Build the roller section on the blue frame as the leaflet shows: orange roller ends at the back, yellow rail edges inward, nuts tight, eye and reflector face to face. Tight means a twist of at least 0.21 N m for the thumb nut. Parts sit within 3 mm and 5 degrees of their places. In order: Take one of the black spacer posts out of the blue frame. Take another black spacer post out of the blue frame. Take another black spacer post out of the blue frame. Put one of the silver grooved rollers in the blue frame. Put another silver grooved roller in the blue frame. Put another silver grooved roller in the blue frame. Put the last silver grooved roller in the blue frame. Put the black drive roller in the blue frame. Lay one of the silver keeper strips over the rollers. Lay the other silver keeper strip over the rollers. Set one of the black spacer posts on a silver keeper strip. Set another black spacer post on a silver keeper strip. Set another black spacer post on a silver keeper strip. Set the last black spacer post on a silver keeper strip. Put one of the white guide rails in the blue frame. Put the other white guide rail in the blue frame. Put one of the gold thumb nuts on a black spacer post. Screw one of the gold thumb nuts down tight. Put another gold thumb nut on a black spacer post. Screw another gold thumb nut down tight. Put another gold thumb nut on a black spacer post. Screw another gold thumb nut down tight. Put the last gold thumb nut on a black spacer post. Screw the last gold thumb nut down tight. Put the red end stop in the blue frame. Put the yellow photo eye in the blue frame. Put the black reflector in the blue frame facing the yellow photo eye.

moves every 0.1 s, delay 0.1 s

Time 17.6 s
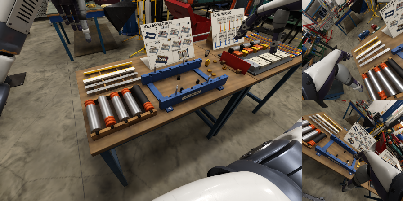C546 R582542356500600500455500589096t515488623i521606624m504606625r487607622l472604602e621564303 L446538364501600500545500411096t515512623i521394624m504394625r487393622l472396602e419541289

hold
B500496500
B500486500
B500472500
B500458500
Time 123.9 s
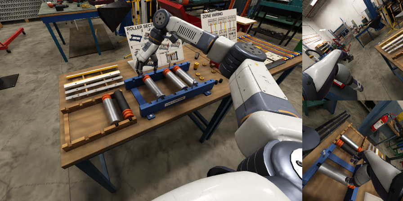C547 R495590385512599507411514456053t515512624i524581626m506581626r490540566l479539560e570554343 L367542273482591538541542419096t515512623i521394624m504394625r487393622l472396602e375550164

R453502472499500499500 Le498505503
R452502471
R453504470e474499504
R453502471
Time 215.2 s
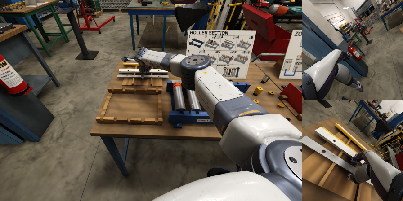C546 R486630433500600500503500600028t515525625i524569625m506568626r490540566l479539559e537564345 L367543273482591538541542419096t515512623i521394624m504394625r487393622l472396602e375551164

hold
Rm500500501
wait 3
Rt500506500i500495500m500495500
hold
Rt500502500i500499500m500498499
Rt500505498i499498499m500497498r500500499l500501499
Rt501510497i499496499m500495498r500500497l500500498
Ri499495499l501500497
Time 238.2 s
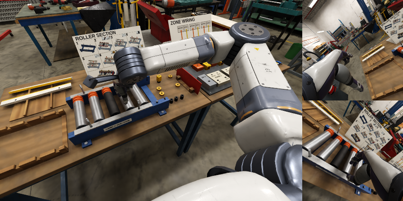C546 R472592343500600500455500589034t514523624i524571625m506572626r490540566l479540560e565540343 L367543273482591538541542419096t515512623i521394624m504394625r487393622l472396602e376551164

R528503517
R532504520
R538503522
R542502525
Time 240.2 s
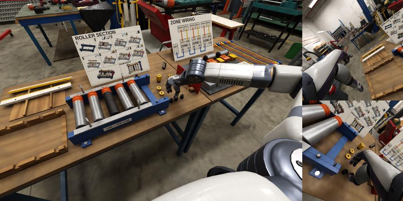C546 R528620377500600500455500589034t514523624i524571625m506572626r490540566l479540560e611555317 L367542273482591538541542419096t515512623i521394624m504394625r487393622l472396602e375551165

hold
R500502500
hold
hold
hold
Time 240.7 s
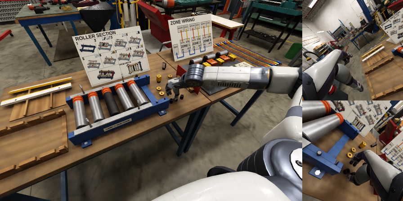C546 R528624378500600500455500589034t514523624i524571625m506572626r490540566l479540560e611555318 L367543273482591538541542419096t515512623i521394624m504394625r487393622l472396602e375551164

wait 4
R500502500
R501505500i500501500m500499499
R501508499500501500500t501504500i500499500m500497499r500500499l500500499
R501510499t501499501i500501501m500499500r500501500l500499500
R501511499t501503500i500499500m500498500r500500499
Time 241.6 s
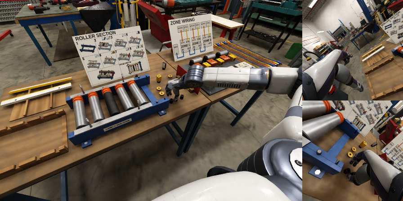C546 R528625377500600500455500589033t515523624i524571625m506571625r490540566l479540559e611555318 L367543273482591538541542419096t515512623i521394624m504394625r487393622l472396602e375551164

R501512499t500499500m500501500r500500501
R500510499i500499500
R500508499
R500505499
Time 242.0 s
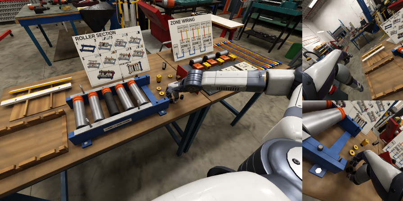C546 R529629377500600500456500590031t515524624i524571625m506570625r490540566l478539560e610556318 L367543273482591538541542419096t515512623i521394624m504394625r487393622l472396602e375551164

R500504499
R500502500500500501500
R500501500
hold
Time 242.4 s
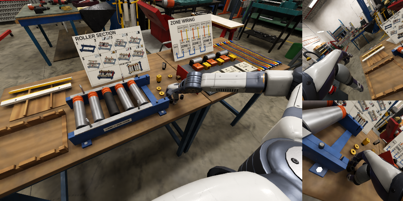C546 R529631377500600500456500590032t515523624i524571625m506571625r490540566l478539560e610557318 L367543273482591538541542419096t515512623i521394624m504394625r487393622l472396602e375551164

hold
Rt500504500i500495500m500496500
hold
Rt500504500i500494500m500496500
Rt500503500i500494500m500496500
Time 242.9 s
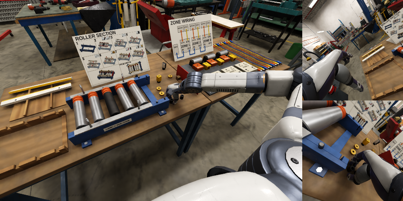C546 R529632377499600500456500590026t515526624i524567626m506568625r490540566l478539560e610557318 L367543273482591538541542419096t515512623i521394624m504394625r487393622l472396602e375551164

Rt500503500i500494500m500496500
Rt500503500i500494499m500496500
Rt500504500i500494499m500496500
Rt500501500i500496500m500496500
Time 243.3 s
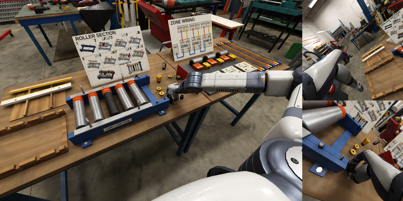C546 R529631377499600500456500590018t515529624i524561626m506563625r490540566l478539560e610557318 L367543273482591538541542419096t515512623i521394624m504394625r487393622l472396602e375551164

Rt500499500i499500500m500496500
Ri499501500m500496500
Rm500496501
Rt500502500i500499500m500501500
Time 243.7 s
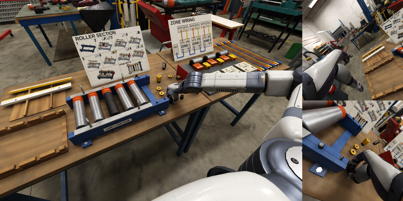C546 R529631377499600500456500590016t515528624i523560626m506559625r490540566l478539560e610557318 L367543273482591538541542419096t515512623i521394624m504394625r487393622l472396602e375551164

Rt500507499i500497499m500499499r500500499
Rr500500497l501501498
R500498500i500497499
R500496500t501506499i499495499m500497499r500500497l501500497
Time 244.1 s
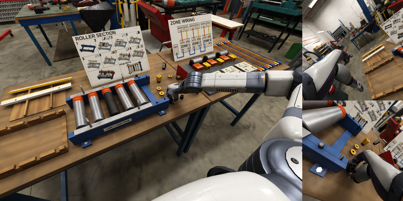C546 R529631377499600500456500590014t515530624i524559625m506559625r490540566l478539560e610557318 L367543273482591538541542419096t515512623i521394624m504394625r487393622l472396602e375551164

R500492501t501507498m500496498r500500497l500500497
R500490501t501508498r500500497
R500488501t501509497i499494498m499496498r500500497l500500498
R500488500m499496499r500500497l501501498
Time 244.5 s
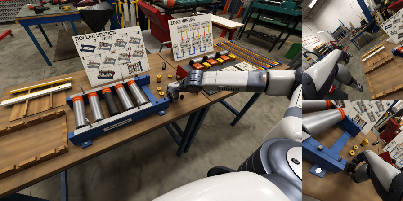C546 R529629377499600500456500590013t515530624i524559626m507558625r490540562l479539556e611556318 L367543273482591538541542419096t515512623i521394624m504394625r487393622l472396602e375551164

R500489500t501509498l501501498
R500491500t502510498r500501497l500501498
R500495500i499494498l500501498
hold
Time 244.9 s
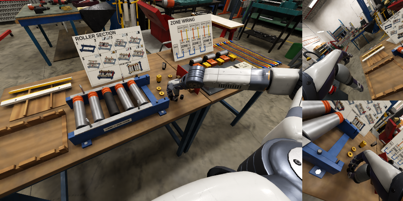C546 R529625377499600500456500590012t515530624i524559626m506557625r490540559l479540553e611555317 L367543273482591538541542419096t515512623i521394624m504394625r487393622l472396602e375551164

Rr499501499l500501499
Rt501511497
Ri499493498r500501499
Rm500496498r500501499
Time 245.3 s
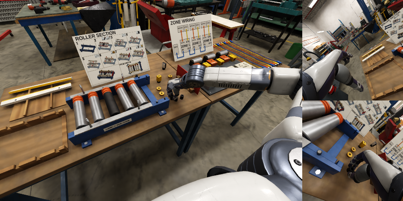C546 R529624377499600500456500590012t515531624i524559626m506557625r490541557l478542551e611555317 L367543273482591538541542419096t515512623i521394624m504394625r487393622l472396602e375551164

Rl500500499
Rt502512497r500501499
hold
Ri498493497
R499497499i498492497
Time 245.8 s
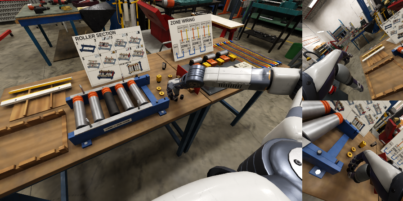C546 R529624377499600500456500590012t515531624i524558626m506557625r490542556l478542551e611555317 L367543273482591538541542419096t515512623i521394624m504394625r487393622l472396602e375551164

R499492499
R498486499500501500500
R497481498
R496475498500502500500
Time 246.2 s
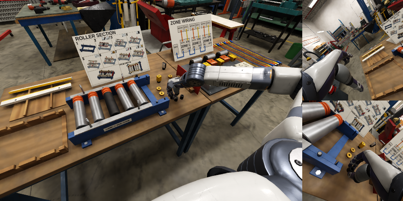C547 R528622377499600500456500590012t515531624i524558625m506557625r490543556l478542551e612555317 L367543273482591538541542419096t515512623i521394624m504394625r487393622l472396602e375551164

R496470498
R495466497500502499500
R492464495500503499500
R486465492500504500500
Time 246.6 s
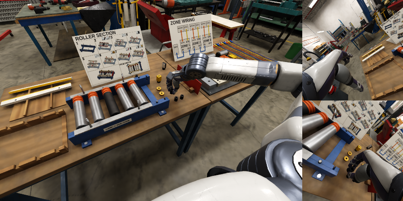C546 R527612376499600500458500591012t515531624i524558625m506557625r490543556l478542551e612553316 L367543273482591538541542419096t515512623i521394624m504394625r487393622l472396602e375551164

R478470486500504500500e488489513
R472477481499505500500 Le499503502
R467483477500506500500e477488521
R465490476500506499500
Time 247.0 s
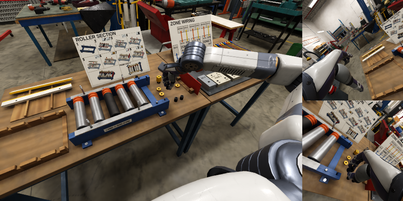C547 R520600372500600500463500593012t515531624i524558625m506557625r490543556l478542551e608551321 L367544273482591538541542419096t515512623i521394624m504394625r487393622l472396602e376552164

R463489477500506499500
R463493476499506500500
R463492477500506500500e462488523
R465493478500505500500 Le499503502
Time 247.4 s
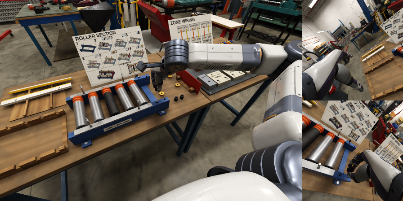C546 R505594361500600500472500596012t515531624i524558625m506557625r490543556l478542551e596546331 L367543273482591538541542419096t515512623i521394624m504394625r487393622l472396602e375552164

R468493480500505500500
R471495482500504500500
R477503484
R481507488499501500500
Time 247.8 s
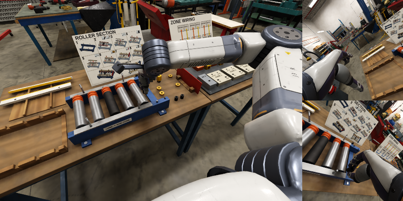C547 R493590354500600500478500598012t515531624i524558625m506557625r490543556l478542551e581540338 L367542273482591538541542419096t515512623i521394624m504394625r487393622l472396602e375551165

R487509492499501500500
R492509495
R496507497
R498504499
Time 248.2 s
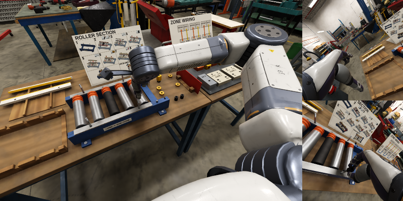C547 R486593349500600500480500598012t515531624i524558625m506557625r490543556l478542551e573540341 L367542273482591538541542419096t515512623i521394624m504394625r487393622l472396602e375551165

Rt503512496m500497499
hold
R500500500
hold
